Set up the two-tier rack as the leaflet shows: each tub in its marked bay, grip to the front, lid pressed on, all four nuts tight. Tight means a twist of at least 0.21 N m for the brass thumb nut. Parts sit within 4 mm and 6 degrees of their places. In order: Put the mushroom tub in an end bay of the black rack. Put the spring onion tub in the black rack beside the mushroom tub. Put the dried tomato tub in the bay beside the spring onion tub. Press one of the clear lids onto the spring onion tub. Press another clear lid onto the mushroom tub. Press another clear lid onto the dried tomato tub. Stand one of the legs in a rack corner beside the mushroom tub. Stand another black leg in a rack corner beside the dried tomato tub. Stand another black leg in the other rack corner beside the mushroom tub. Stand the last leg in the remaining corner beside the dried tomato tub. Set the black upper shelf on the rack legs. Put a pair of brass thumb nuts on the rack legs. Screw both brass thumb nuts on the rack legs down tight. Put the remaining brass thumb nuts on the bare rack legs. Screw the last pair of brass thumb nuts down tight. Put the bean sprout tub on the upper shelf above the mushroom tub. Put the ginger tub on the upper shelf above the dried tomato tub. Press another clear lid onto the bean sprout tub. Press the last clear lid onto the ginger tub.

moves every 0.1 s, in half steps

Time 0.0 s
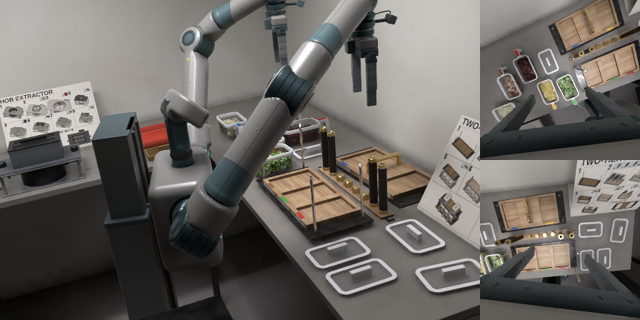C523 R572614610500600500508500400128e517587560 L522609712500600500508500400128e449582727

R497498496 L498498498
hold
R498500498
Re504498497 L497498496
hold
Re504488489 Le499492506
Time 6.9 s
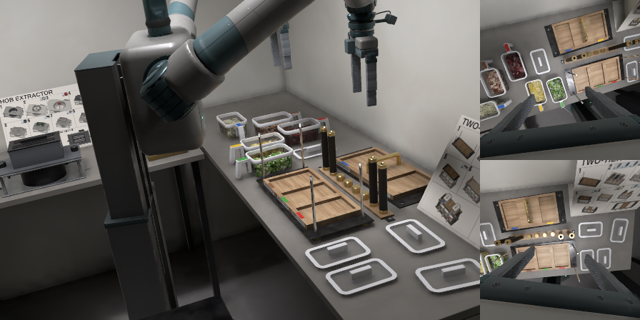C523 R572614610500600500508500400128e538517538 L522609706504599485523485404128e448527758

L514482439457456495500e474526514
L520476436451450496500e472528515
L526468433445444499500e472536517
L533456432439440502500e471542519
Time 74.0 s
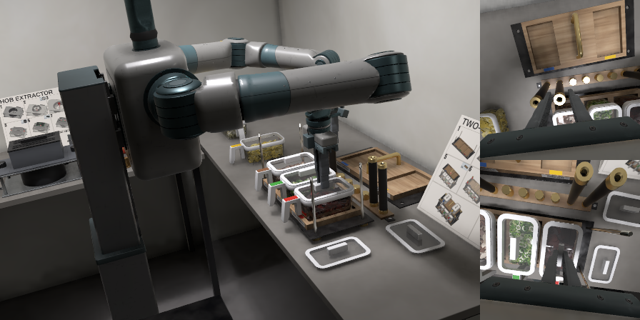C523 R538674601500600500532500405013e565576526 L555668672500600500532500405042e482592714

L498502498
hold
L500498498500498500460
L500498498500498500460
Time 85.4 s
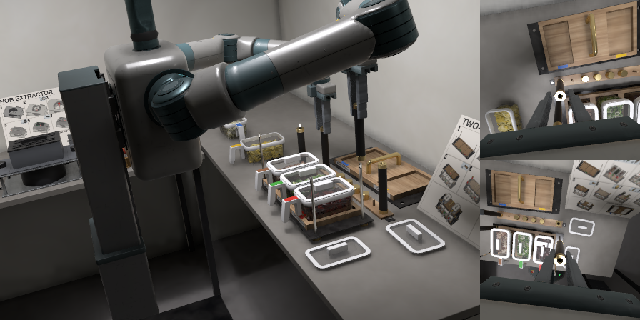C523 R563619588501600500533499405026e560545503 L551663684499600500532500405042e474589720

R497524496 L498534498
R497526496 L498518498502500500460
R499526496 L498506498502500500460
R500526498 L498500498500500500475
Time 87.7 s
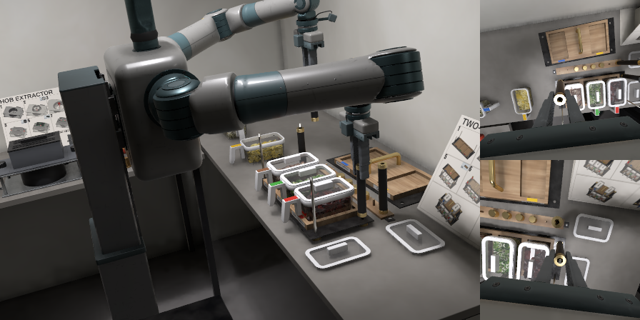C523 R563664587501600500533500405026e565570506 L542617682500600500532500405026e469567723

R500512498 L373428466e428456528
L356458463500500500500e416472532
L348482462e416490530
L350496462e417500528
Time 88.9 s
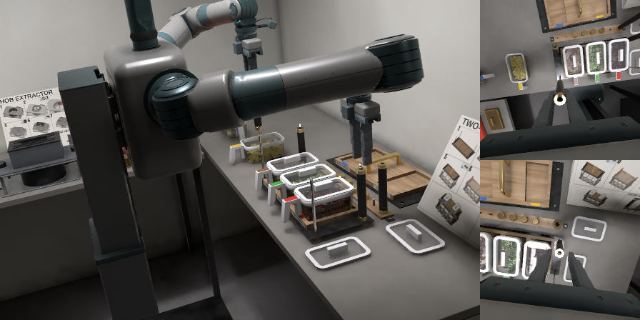C523 R565649588501600501532500405042e564562504 L495617670500600500532500405026e441565733

R575468547e501488559
R590504554e505514568
R574536545
R549548528500500500500
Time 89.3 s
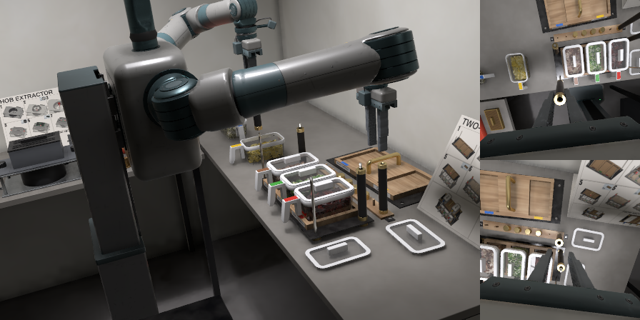C523 R577646595500600500533500405042e564562514 L495617670500600500532500405026e441566733

R522538513
hold
hold
hold
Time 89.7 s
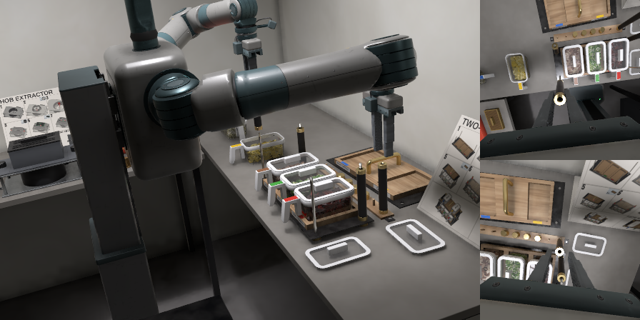C523 R582652598500600500533500405042e565566516 L495617670500600500532500405026e441565733

hold
hold
hold
hold
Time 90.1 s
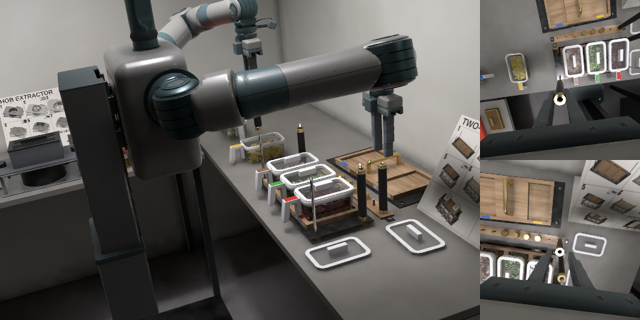C523 R582652598501600500533500405042e565566516 L495617670500600500532500405026e441566733

R495514497 L497498496502500502500
R493532495 L499502496
R493560495 L499512496
R495576495500502500500 L499520496
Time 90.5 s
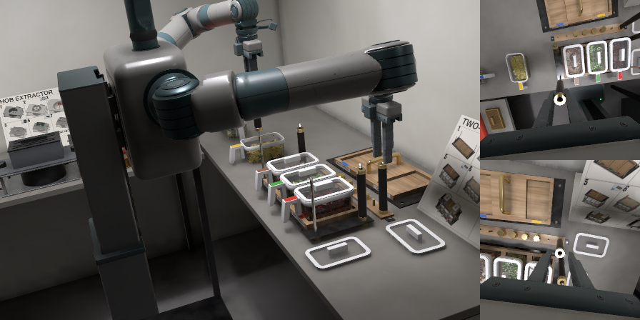C523 R581658598501600500532500405042e565569517 L495619670499600501532501405026e442566733

R495572497 L497526496
R495556497 L498526498
R496532499 L498528498
R498516498 L495528497
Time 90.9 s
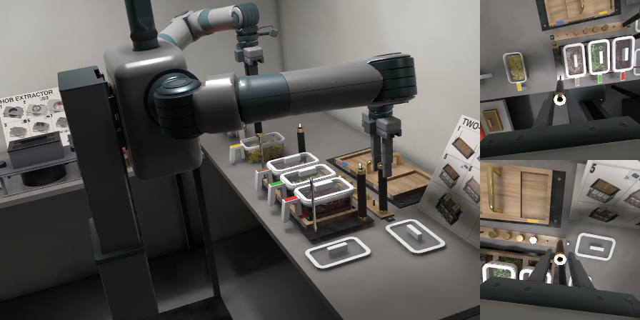C523 R580668598500600500532499405042e565575518 L495624670499600501532501405026e441568733

R498506498
L495508497
hold
R497498496500500500460
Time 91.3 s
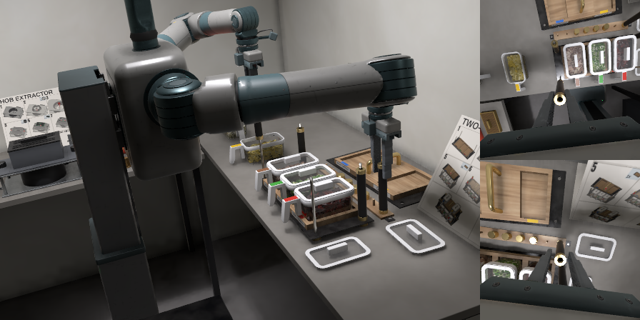C523 R580669598501600500532500405039e565576518 L495626670500600501532501405026e441570733

R499498496500500500460 L500498498502500502500
R499498496500500500474
hold
L498496498
R498498498
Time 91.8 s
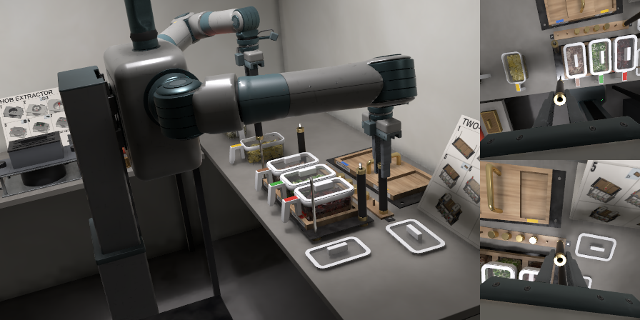C523 R580669598500600500532500405026e565576518 L495626670499600501532501405026e441570733

hold
hold
R498478498 L498516498
R498454498 L496540499
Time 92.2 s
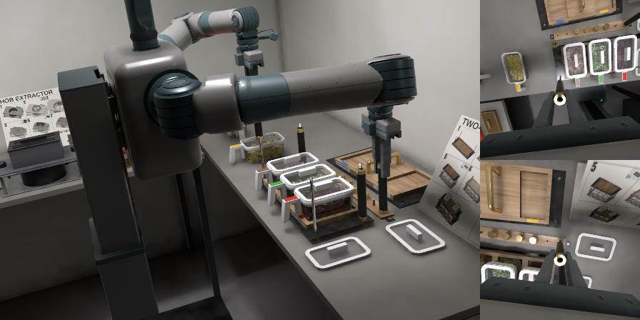C523 R580668598500600499532499405026e565576518 L495627670499600501532501405026e441570733

R500424498 L496570499
R500404498e497448494 L494588499
R495382497e494434491 L496604499e500546502
R490364491e492422487 L496612501e502548502
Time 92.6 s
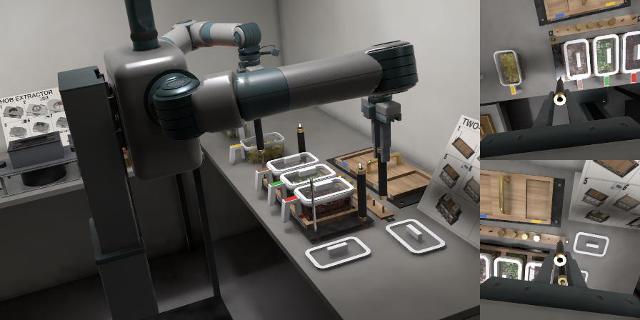C523 R580654598501600500532499405026e565567516 L495641670499600501532501405026e440577734

R482350487e487414482 L498610500
R471346484e484414478 L498602498
R456348479e482418475 L498584498
R443356473e479422469 L495564497
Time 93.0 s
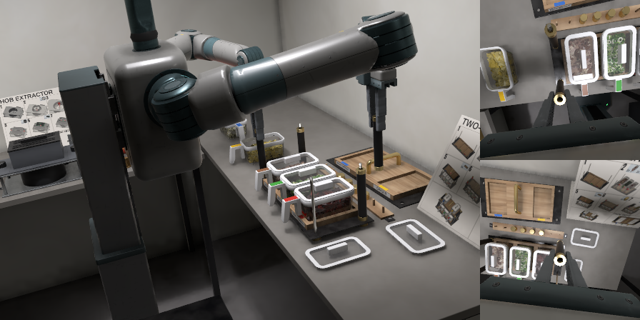C523 R577632596501600500532500405026e562552512 L495657670499600501532501405026e440585733

R419372465e477428459 L495542497
R398390456e474432456 L495526497500500500516
R378418447e475442449 L495514497
R367446441500500502500e477454447
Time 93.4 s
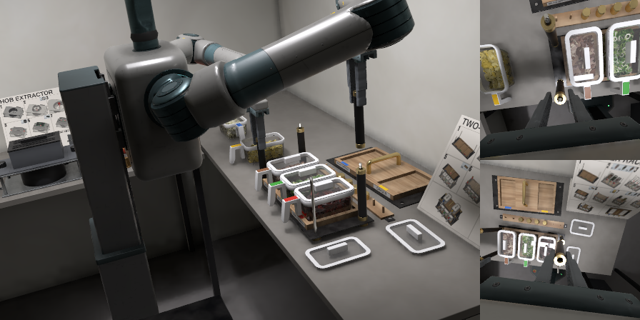C523 R561609590501600500532500405026e558540504 L495665670499600501532501405042e440588733

R358474438e480466453
R358496438e483476460
R366522439e491492471
R382544446e497502482 L500494498
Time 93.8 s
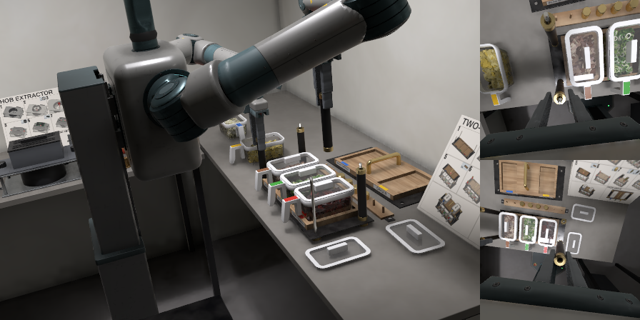C523 R538607580501600501532500405026e555534497 L494666670499600501532501405042e441588733

R417558461 L498474498
R452562478 L500446498
R478544489 L504410497
R491524495 L515386495
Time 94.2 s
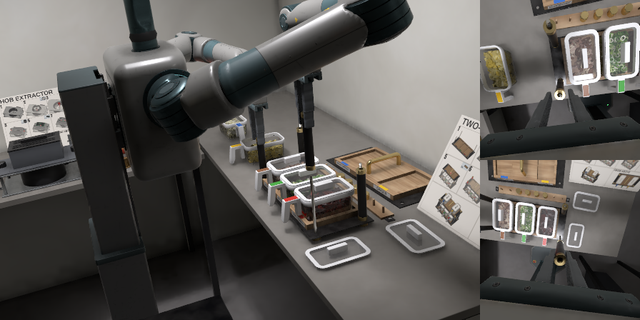C523 R527616575501600500532500405026e556537496 L494660670499600501532501405042e440585733

L548390494
L586414490500500500504e578460483
L624454488e607476470
L646486488500498500500e617490463
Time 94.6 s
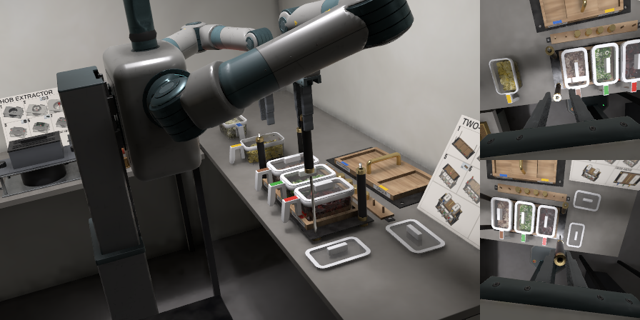C523 R527618575500600500532500405026e556538497 L504644669500600501532501405046e451577731

L657508491e620504454
L659518492500496498506e615512449
L659522492e612516443
L657524493502498498503e611512437
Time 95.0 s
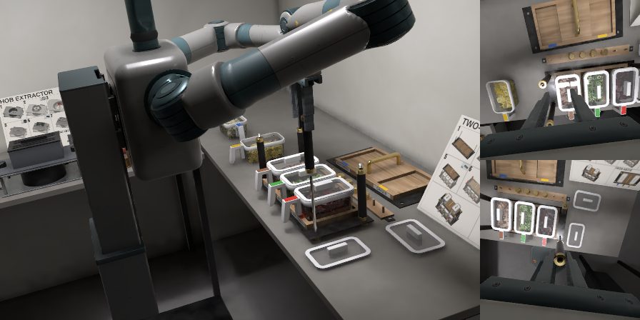C523 R527618575500600500532500405026e556538497 L534645668498600500534501406052e470578723

L659528492
L661532494502498498503
L659536494501498496500
L655542495501498496500
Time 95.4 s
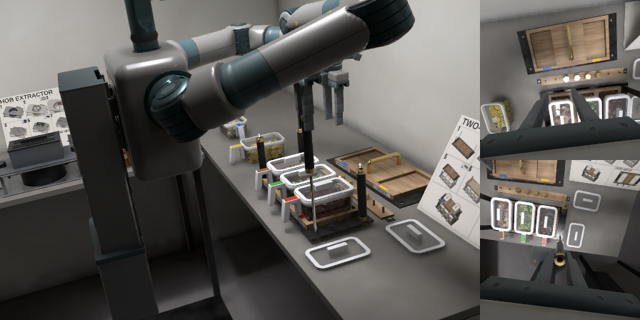C523 R527618575500600500532500405026e556538497 L561650667498600500535501406058e489581710

L649552494501498496500e604528394
L645562493e600532382
L631578495e593540375
L613592498
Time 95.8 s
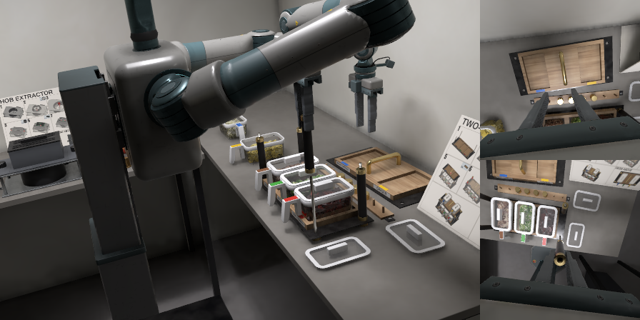C523 R527618575500600500532500405026e556538497 L586660665498600499535500406058e506586691

L579594499503498495500
L545586501
L516560501
L503532504
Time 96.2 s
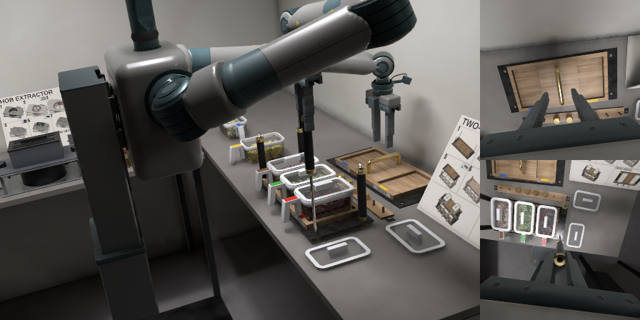C523 R527618575500600500532500405026e556538497 L597674665498600500536500407058e514594677

hold
hold
hold
hold
hold
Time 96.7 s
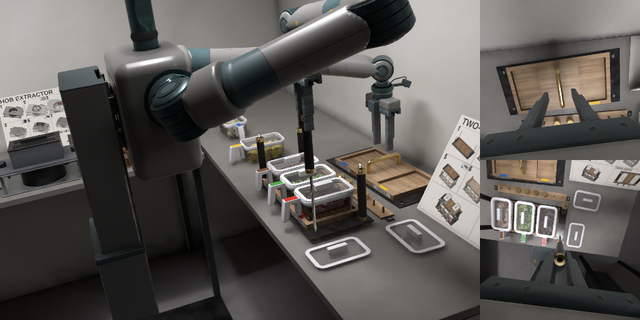C523 R527618575500600500532500405026e556538497 L597676665500600501536501407058e514595677

hold
L496498501
L494498503
R498498502
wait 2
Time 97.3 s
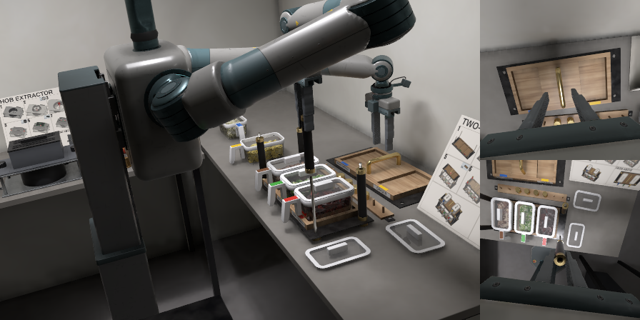C523 R527618575500600500532500405026e556538497 L597676665500600501536501407058e513595677

hold
R498498498502498498500 L497514496
R498500500 L497534496
R500510500 L497560496498500498500
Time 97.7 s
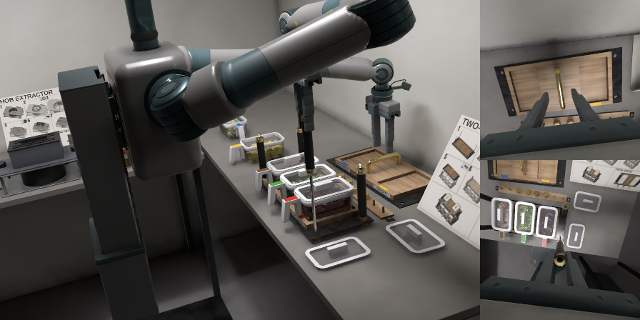C523 R527618575501600501532501405026e556538497 L597680665500600500536501407058e514596676

R500520500 L500576498
R500526498 L498578500
R498528500 L498564500500500500460
R498528498 L496538501500500500460
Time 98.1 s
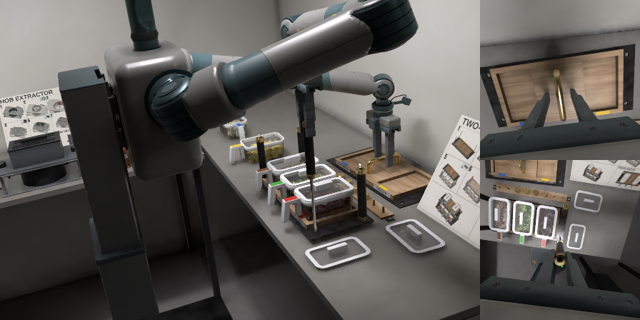C523 R528623575501600501532501405026e557541497 L597692665500600499536500407037e514604671

R496528499 L496516501502500500460
R496518501e505510503 L498502498502500498478
R496508501 L496500501
hold
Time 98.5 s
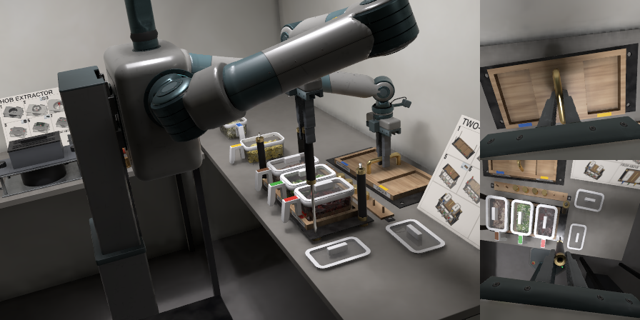C523 R527627575501600501533501405026e558543498 L598693665500600500536500407016e515605670

hold
hold
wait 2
R498516502
R498540502
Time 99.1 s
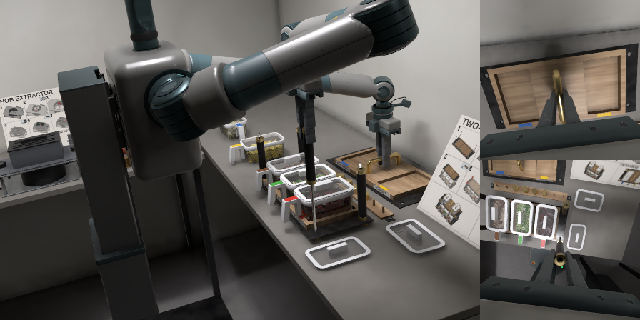C523 R527627575501600501533501405026e558543498 L598693665500600500536500407016e514605670

R498570500
R498590498e520562513
R497604496e520570513
R497612496
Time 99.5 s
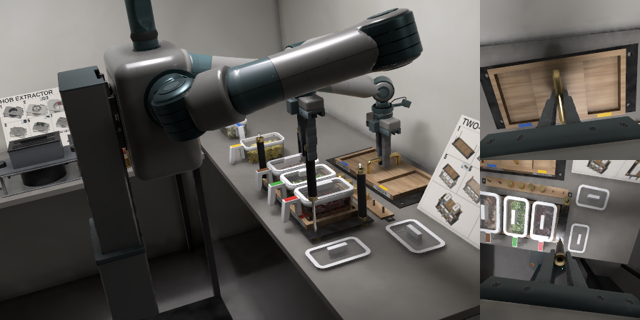C523 R528641575501600501532501405026e561552500 L598693665500600500536500407016e514605670

R495610497
R498604498
R498584498
R498564498
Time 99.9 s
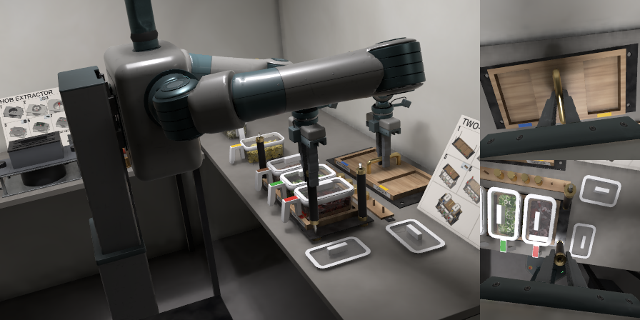C523 R527660575501600501533501405026e564566503 L598693665500600500536500407016e514605670

R498542498e504528510
R496528499500500500516
hold
hold
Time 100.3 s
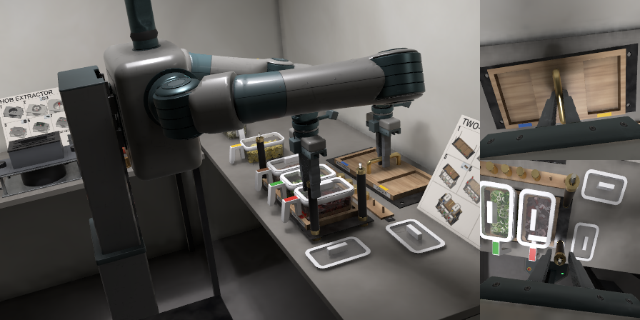C523 R527666575501600501533501405042e565570504 L598693665500600500536500407016e514605670

R500500500
L496496501
L496478501
L494452501
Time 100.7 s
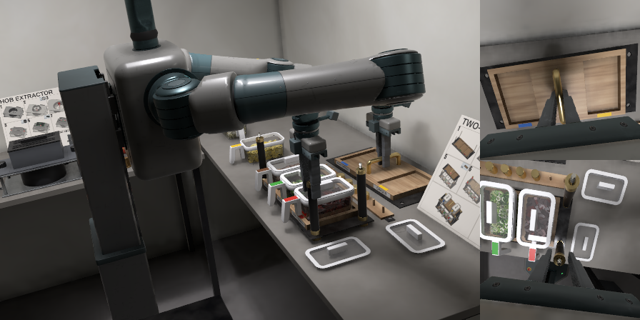C523 R527666575501600501533501405042e565570504 L598693665500600500536500407016e514605670

L492408499e500446535
R494492499 L489362496
R492474499 L482326489
R494450499 L473320484
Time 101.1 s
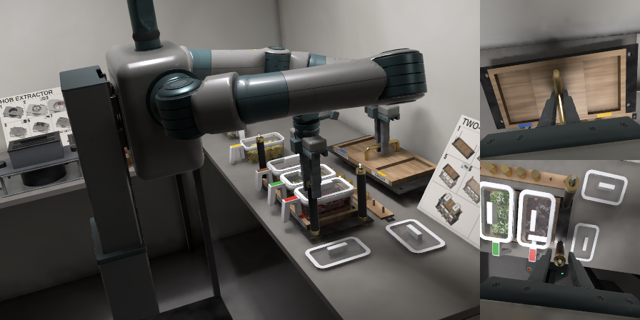C523 R528665575501600501533501405042e565570504 L596677665500600501536501407016e512595679

R496416501 L464326478498502500500
R500396498 L453338473e479426544
R514402488500504500500 L440348465e477426544
R536426470498508500500 L428354457500502498500
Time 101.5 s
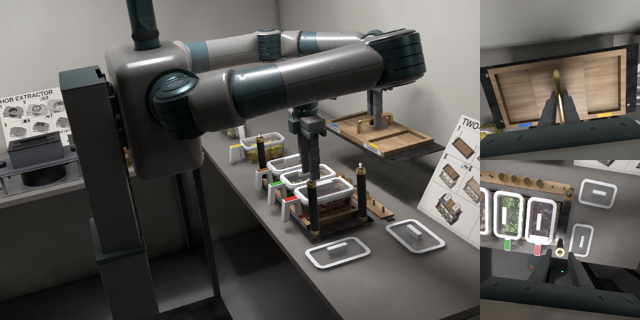C523 R528650575501600501532501405042e563559501 L589652661499600500536500407016e508582689

R564466445498512500500e480482412 L410370446e463436549
R589500427498516500500e477508394 L393386439e464446551
R604530416500518500500e475530386 L378410433498504500500e459460547
R607546413500520500500e475542395 L369430430e460470541
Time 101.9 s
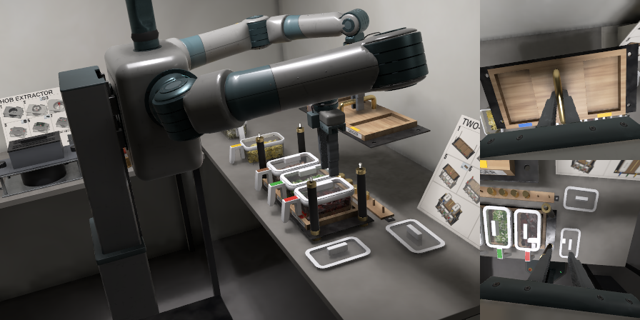C523 R542648565500600501524500403042e559558484 L573634652501600501536500407016e501573698

R605558414500520498500e475548407 L365446429e465476534
R600568417498520498500e475550423 L365456429498504500500e471478531
R593580424498516498500e480552442 L363464429e476482524
R580590432498514498500e487554460 L360474428498506500500e481486517
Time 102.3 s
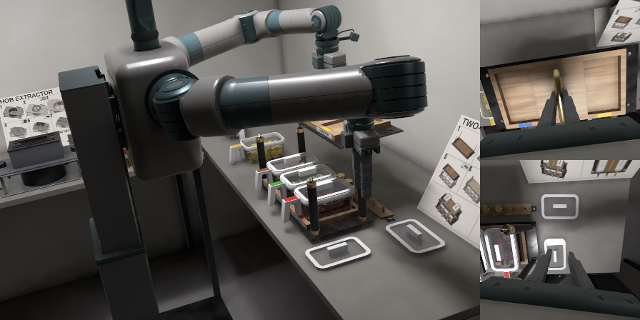C523 R557657552500600500514500401042e554566469 L553629642501600500534500406016e495570704

R555586452500510498500e494548479 L367498433e489504510
R532572470 L383520440e497516505
R512544488 L419540461e499526504
L454546477e504530497
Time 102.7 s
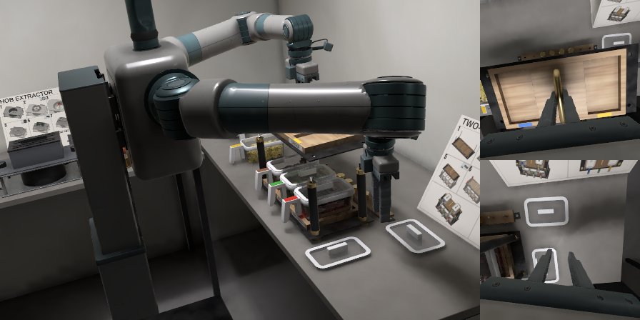C523 R567672544500600500509500400042e553572466 L531633630501600500533500405016e493572706

L480530491e502522500
Le503508495
hold
L496488499
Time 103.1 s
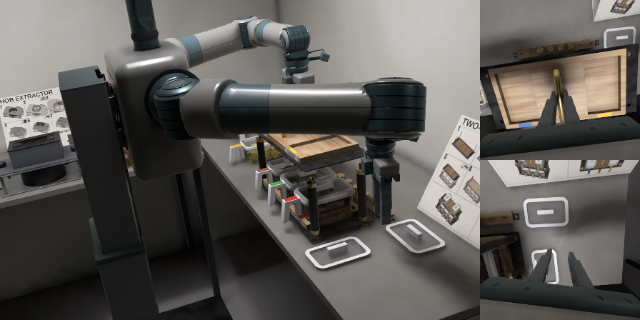C523 R567673544500600500509500400042e553573466 L529638629500600499532499405016e493575706

hold
hold
hold
hold
hold
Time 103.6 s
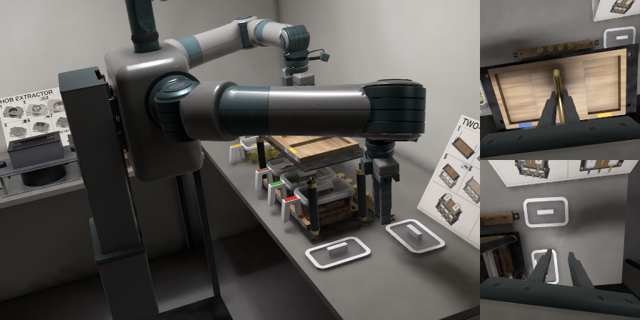C523 R567672544500600500509500400042e553573466 L529638629500600499532499405016e493575706

L500490498
L502494498
L502504498
L500514498
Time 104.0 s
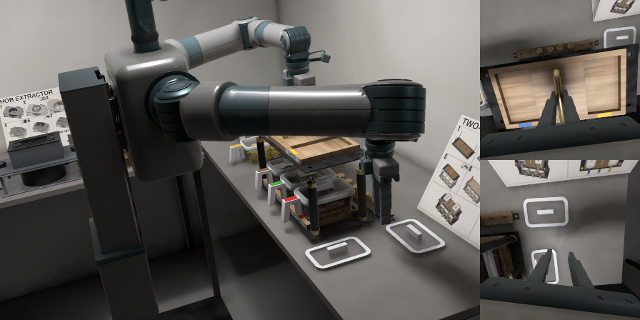C523 R567672544500600500509500400042e553573466 L529639629500600499532499405016e494575706

L498518498
L497516496
L498514498
L498512498
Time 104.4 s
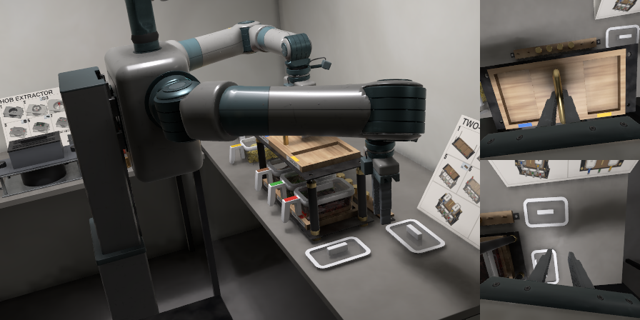C523 R567672544500600500509500400042e553573466 L529644628500600500532500405016e494578706

L498512498
L496512499
L496508499
L496504499
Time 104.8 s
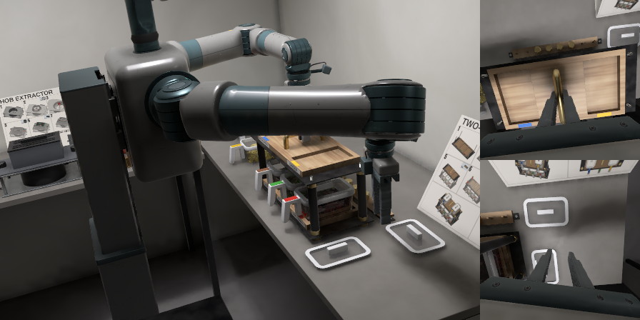C523 R567672544501600500509500400042e553573466 L529647628500600499532499405016e494581706

hold
L496502499
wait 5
L496500501
L496498503
hold
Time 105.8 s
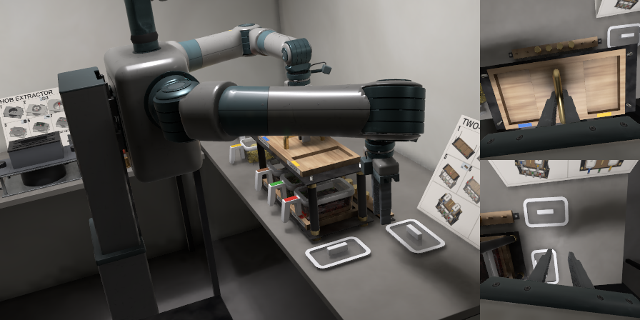C523 R567672544501600500509500400042e553574466 L529647628500600499532499405016e494581706

R498498500 L494498503
L492498503
L492498501
hold
L494498499
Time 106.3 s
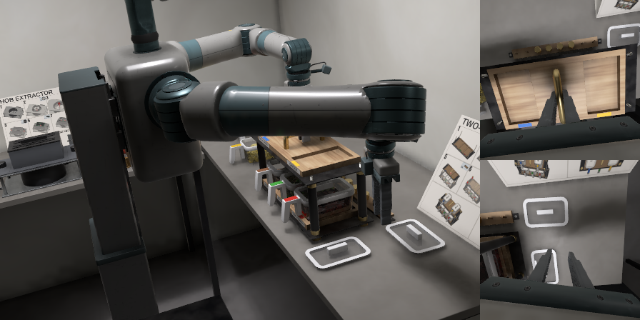C523 R567673544500600500509500400042e553574466 L529647628500600499532499405016e494581706

L496498501
hold
L496500503
L494500503
L494502503
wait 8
L495500505
L495498507
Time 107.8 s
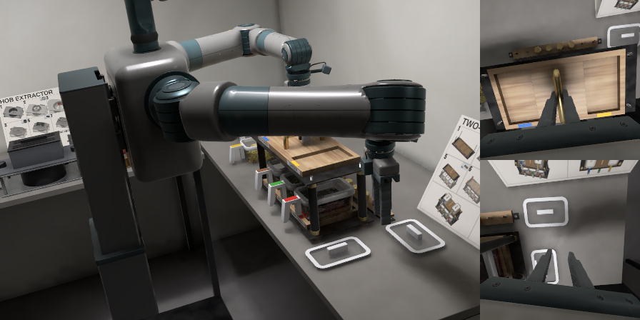C523 R567673544500600500509500400042e553574466 L529647628500600499532499405016e494581706

L493498507
L493496505
L494490499
L493490497
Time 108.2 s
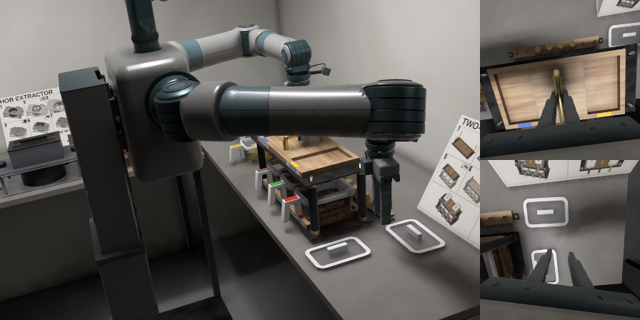C523 R567672544500600500509500400042e553574466 L529648629500600499532499405016e493582706

L495490497
L500488498
hold
L498490502
hold
L496490501
L496492499
hold
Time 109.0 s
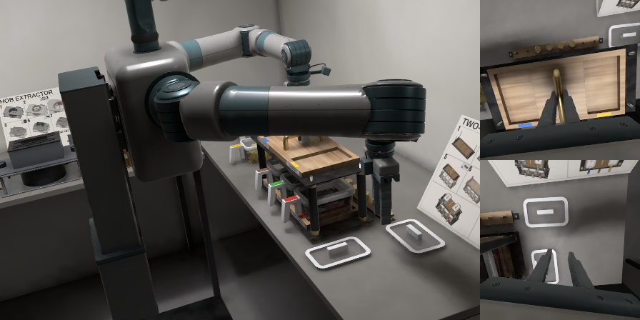C523 R567672544500600500509500400042e553573466 L529648629500600499532499405016e493582706

hold
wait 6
R496476503 L496502501502500500540
R497450509 L496502501502500500540
R498416527500498500500 L496502501500500500528
